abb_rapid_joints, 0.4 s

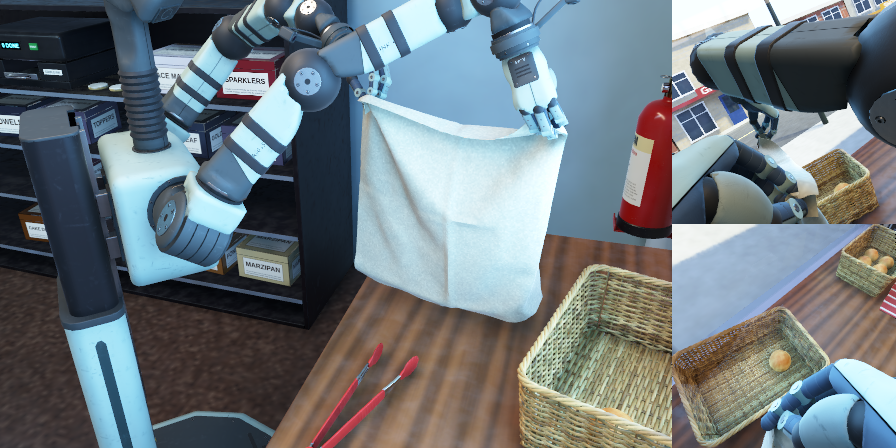R joints 144 7 -28 37 38 -84 75, 558 -465 402, 64 7 -76, -47 -75 -47, 0, tips 10 52 97, 18 41 103, 2 50 107, -11 41 102. L joints 135 5 97 80 36 -21 -26, 375 -233 406, -16 -54 -83, -55 74 -38, 0, tips 13 -36 103, 18 -47 105, 4 -45 104, -10 -42 102. Torso joints 604. Camera -61 -1083 673, 36 81 -46, 91 -42 -4
T_ROB_R: MoveAbsJ [144.2,6.5,-28.4,37.3,38.5,-84.2,75.1], vmax, fine, tool0;
T_ROB_R: g_MoveTo 0.0;
T_ROB_R: Set_thumb [10.4,51.5,97.3];
T_ROB_R: Set_index [17.7,40.7,103.2];
T_ROB_R: Set_middle [2.0,50.5,107.4];
T_ROB_R: Set_ring [-10.6,41.3,102.4];
T_ROB_L: MoveAbsJ [134.7,4.6,96.9,79.9,36.0,-21.3,-25.7], vmax, fine, tool0;
T_ROB_L: g_MoveTo 0.0;
T_ROB_L: Set_thumb [12.9,-36.4,103.0];
T_ROB_L: Set_index [17.8,-46.7,105.3];
T_ROB_L: Set_middle [3.5,-45.3,104.0];
T_ROB_L: Set_ring [-10.4,-41.9,102.3];
Set_torso [604.5];

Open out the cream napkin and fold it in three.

T_ROB_R: Set_thumb [13.7,50.5,98.4];
T_ROB_R: Set_index [16.6,37.5,101.9];
T_ROB_R: Set_middle [4.1,40.8,102.6];
T_ROB_R: Set_ring [-10.6,41.2,102.4];
T_ROB_L: g_MoveTo 0.3;
T_ROB_L: Set_thumb [13.8,-42.9,100.9];
T_ROB_L: Set_index [16.8,-41.0,102.9];
T_ROB_L: Set_middle [3.6,-44.0,103.4];
T_ROB_L: Set_ring [-10.4,-41.8,102.3];
